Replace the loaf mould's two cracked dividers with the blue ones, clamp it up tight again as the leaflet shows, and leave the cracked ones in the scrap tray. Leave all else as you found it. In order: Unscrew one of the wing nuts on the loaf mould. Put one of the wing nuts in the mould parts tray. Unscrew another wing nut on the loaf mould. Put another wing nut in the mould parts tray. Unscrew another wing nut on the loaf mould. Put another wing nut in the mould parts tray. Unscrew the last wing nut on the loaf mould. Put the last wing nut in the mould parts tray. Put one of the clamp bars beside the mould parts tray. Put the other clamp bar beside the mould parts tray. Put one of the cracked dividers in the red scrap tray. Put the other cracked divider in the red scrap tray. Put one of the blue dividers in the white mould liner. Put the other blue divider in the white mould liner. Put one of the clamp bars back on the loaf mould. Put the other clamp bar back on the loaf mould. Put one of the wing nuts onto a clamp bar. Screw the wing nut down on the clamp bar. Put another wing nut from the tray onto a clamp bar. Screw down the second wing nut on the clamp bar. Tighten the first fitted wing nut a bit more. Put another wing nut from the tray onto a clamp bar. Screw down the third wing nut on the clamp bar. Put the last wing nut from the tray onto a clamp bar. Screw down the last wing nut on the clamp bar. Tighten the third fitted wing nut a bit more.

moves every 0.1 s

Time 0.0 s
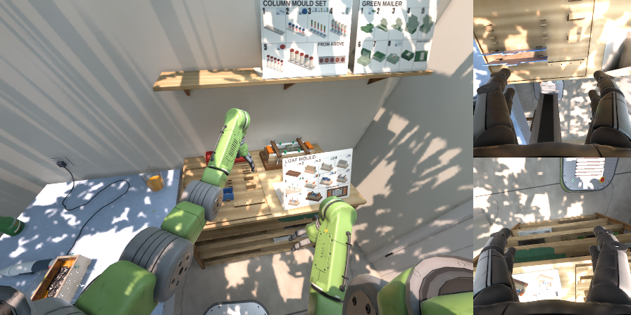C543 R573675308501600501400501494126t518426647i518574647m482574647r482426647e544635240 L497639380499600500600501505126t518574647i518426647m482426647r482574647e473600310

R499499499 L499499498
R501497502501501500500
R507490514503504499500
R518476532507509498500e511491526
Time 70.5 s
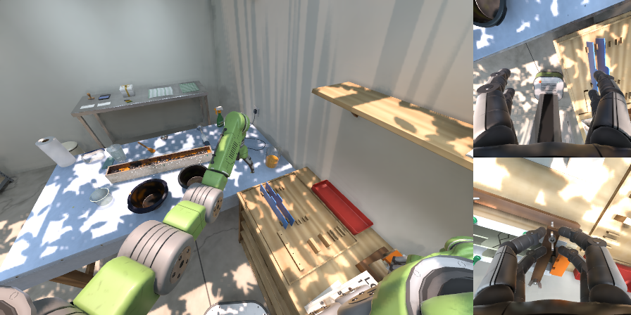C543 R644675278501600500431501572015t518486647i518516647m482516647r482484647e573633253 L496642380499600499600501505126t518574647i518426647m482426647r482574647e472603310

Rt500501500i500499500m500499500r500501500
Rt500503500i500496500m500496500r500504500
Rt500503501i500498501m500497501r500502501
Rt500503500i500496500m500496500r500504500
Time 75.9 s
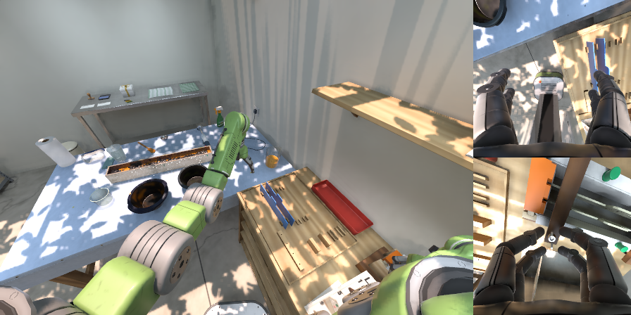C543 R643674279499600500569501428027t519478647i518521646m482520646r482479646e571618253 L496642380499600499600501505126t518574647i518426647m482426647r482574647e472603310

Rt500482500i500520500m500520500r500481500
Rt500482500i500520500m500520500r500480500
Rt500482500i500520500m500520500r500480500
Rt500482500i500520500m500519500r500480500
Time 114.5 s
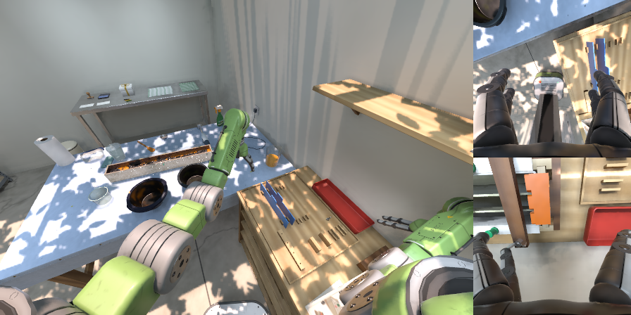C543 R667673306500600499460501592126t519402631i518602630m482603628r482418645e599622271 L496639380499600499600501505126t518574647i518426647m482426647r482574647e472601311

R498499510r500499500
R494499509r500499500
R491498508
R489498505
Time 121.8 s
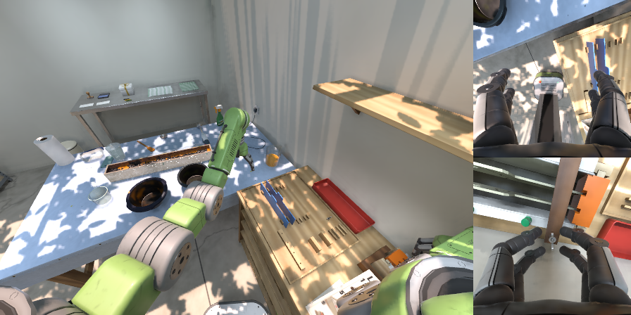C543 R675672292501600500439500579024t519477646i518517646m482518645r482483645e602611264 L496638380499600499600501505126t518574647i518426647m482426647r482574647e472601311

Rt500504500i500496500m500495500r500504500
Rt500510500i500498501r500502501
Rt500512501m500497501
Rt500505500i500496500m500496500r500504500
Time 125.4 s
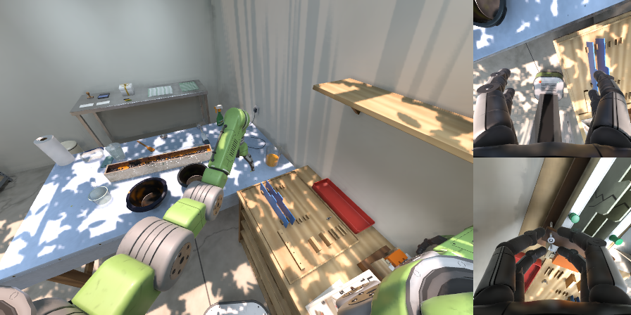C543 R674672292500600501438500421018t518482646i518516646m482516645r482482646e602606265 L496638380499600499600501505126t518574647i518426647m482426647r482574647e472601311

Ri500505501m500505501r500497501
hold
R499499499t500499500
R499499499500513500500
R499499499500530500500
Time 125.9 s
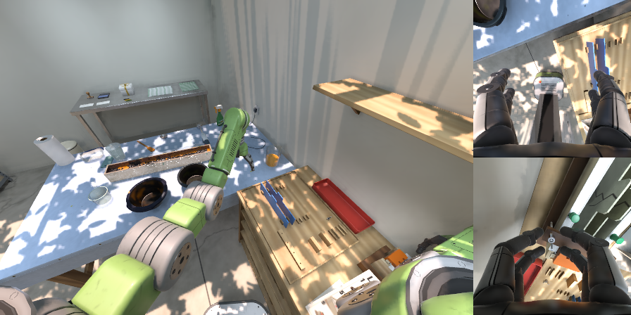C543 R674672292500600501433500425025t518479646i518520646m482521646r482479646e602606265 L496638380499600499600501505126t518574647i518426647m482426647r482574647e472601311

R499499499500545500500
R498499499500553500500
R498499498500556500500
R498499498500557500500
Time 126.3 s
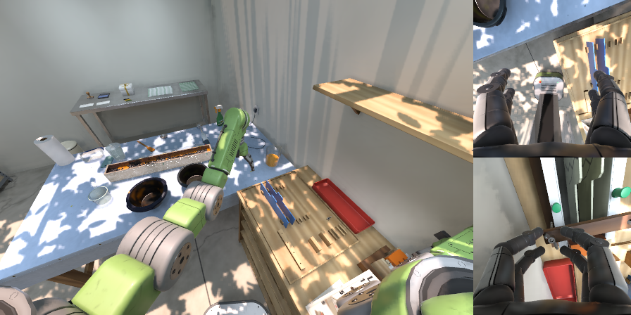C543 R674672292500600501401500487026t518479646i518521646m482521646r482479646e602610264 L496638380499600499600501505126t518574647i518426647m482426647r482574647e472601311

R499498499500558500500
R499498499500558500500
R499499499500557500500
R499499499500558500500
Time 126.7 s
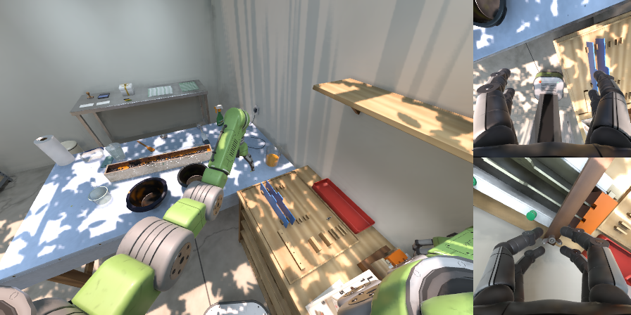C543 R674672292501600500424500565026t518479646i518521646m482521646r482479646e602614264 L496638380499600499600501505126t518574647i518426647m482426647r482574647e472601311

R499499499500558500500
R499499499500558500500
R498499499500558500500
R499498499500557500500
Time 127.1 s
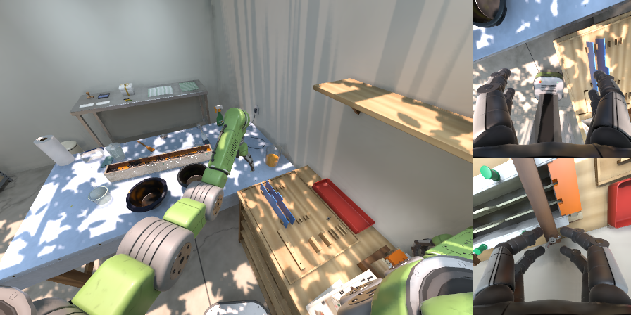C543 R674672292500600499498501600026t518479646i518521646m482521646r482479646e602617265 L496638380499600499600501505126t518574647i518426647m482426647r482574647e472601311

R499499499500554500500
R499499498500548500500
R498499498500532500500
R499498499500514500500
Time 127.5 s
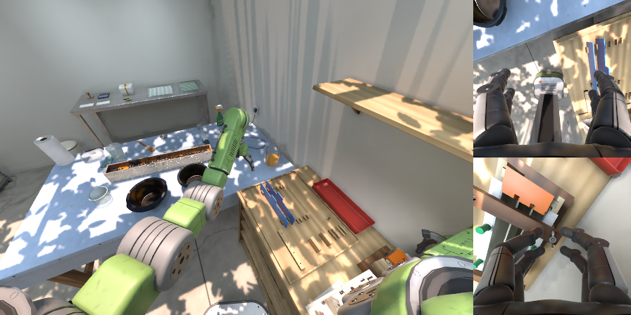C543 R674672292500600499560501580026t518479646i518521646m482521646r482479646e602619265 L496638380499600499600501505126t518574647i518426647m482426647r482574647e472601311

hold
hold
Ri500499500r500501500
Rt500506500i500494500m500494500r500506500
Rt500508500i500492500m500492500r500508500
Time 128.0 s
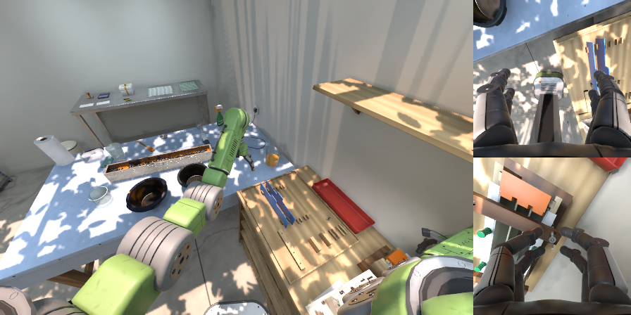C543 R674672292500600499562501579023t518480646i518519646m482520646r482481646e602618265 L496638380499600499600501505126t518574647i518426647m482426647r482574647e472601311

Rt500510497i500485495m500485495r500515495
Rt500501500i500498500m500499500r500502500
Rt500503501i500498501m500497501r500502501
Rt500509497i500487495m500487495r500513495
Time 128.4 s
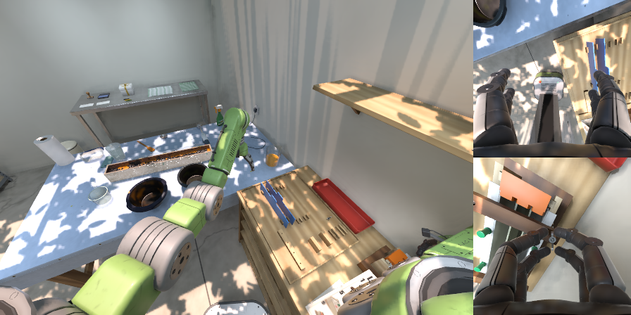C543 R674672292500600499562501579009t518487646i518512646m482512646r482488646e602618265 L496638380499600499600501505126t518574647i518426647m482426647r482574647e472601311

Rt500524488i500467481m500467481r500532481
Rt500530481i500459469m500460470r500541470
R498498498500488499500t500520488i500468478m500469479r500531479
R498497498500470499500t500514493i500476487m500478488r500523487e500493500
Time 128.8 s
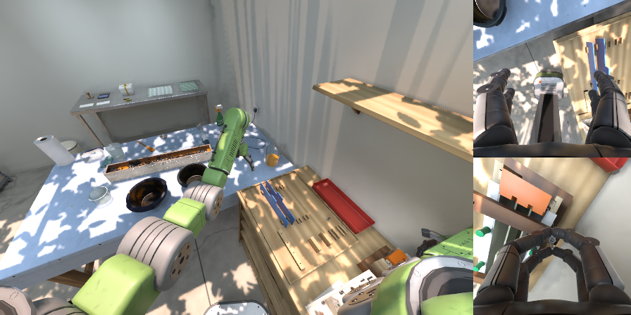C543 R674672292500600499557501582000t519494644i518507644m482506644r482494644e602619265 L496638380499600499600501505126t518574647i518426647m482426647r482574647e472601311

R498497498500455500500t500507497i500485493m500486494r500514494
R498498498500447500500m500487494
R498498498500443500500t499506497i500486493m500488494r500513494
R498498498500443500500t499505498i500488495m500489495r500511495
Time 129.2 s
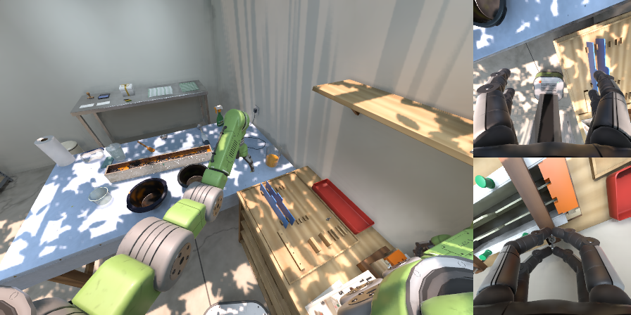C543 R674673292501600499488501599000t519493644i518507645m482507645r482493645e602617264 L496640380499600499600501505126t518574647i518426647m482426647r482574647e472602311

R498498498500442500500t500504498i500491496m500492496r500509496
R498498498500442500500t500503499i500492497m500493497r500508497
R498499498500442500500t500502499i500493497m500494497r500506497
R498499498500443500500i500494497m500495498
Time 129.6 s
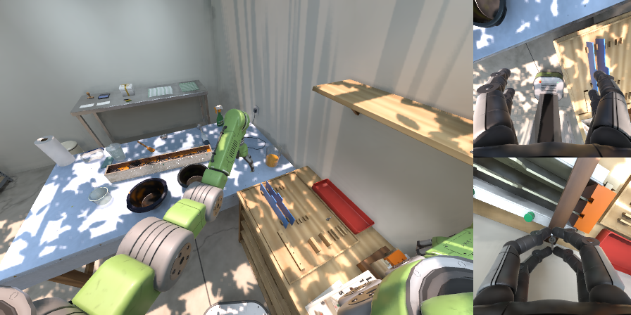C543 R674673292501600500419501558000t518492645i518507645m482508645r482493645e601615264 L496639380499600499600501505126t518574647i518426647m482426647r482574647e472602311

R498498498500442500500t500501500i500495498m500496499r500505498e501488501
R498499498500442500500 Le501501501
R499499498500442500500t500502499m500495498r500506497e501489501
R498499498500443500500t500502499i500497498m500497498r500505498
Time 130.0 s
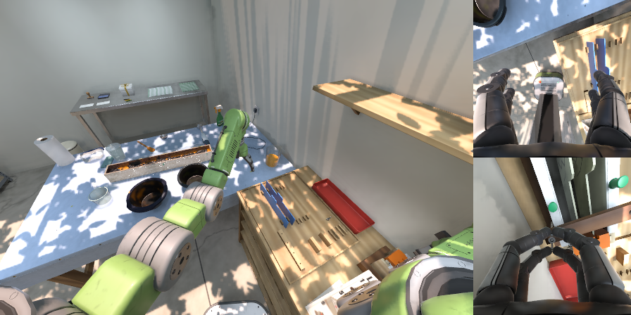C543 R674672292500600501402500479000t518491645i518507645m482508645r482492645e602611264 L496639380499600499600501505126t518574647i518426647m482426647r482574647e472602311

R499498498500446500500t500500499i500499499m500499499r500503498
R499499498500452500500r500503499
R499498498500467500500t500502499i500497499m500497499r500506498
Rt500506498i500491496m500491496r500511495
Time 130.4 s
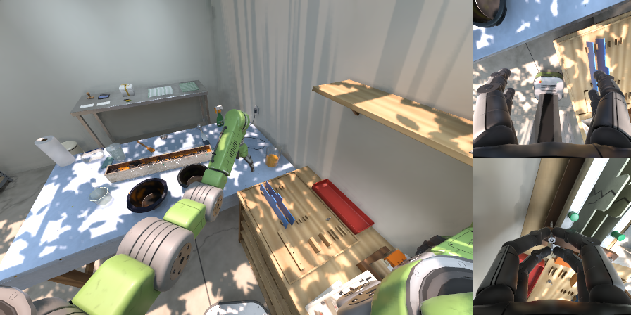C543 R674673292499600500436500423001t518491645i518508645m482508645r482491645e602608265 L496640380499600499600501505126t518574647i518426647m482426647r482574647e472602311

Rt500511495i500483492m500484492r500519490
Rt500512494i500483491m500483491r500520489
Rt500509495i500486493m500487493r500517491
R498498499t500504499i500494498m500494498r500508497
Rt500499500i500501500m500501500r500499500
Rt500498500i500502500m500501500
Rt500498500i500502500m500502500r500498500
